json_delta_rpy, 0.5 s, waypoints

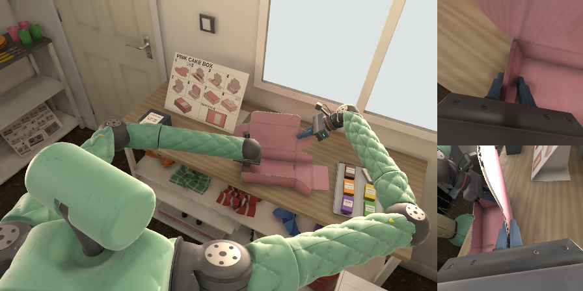R 823 -504 167, 6 77 -64, 100 -8 0, 3. L 767 -286 45, 50 5 -86, -5 -99 -9, 29. Base. Camera -230 -282 1136, 70 8 -71, 10 -99 -1

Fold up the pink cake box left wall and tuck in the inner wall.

{"right": {"position": {"x": -0.9, "y": 3.3, "z": -6.9}, "rotation": {"roll": -0.1, "pitch": 0.9, "yaw": 0.2}, "grip": 0.00}, "left": {"position": {"x": -0.6, "y": 9.4, "z": -6.3}, "rotation": {"roll": -3.5, "pitch": -4.9, "yaw": 0.1}, "grip": 0.12}, "base": {"forward": 0.0, "left": -0.1, "turn_left": 0.0}}
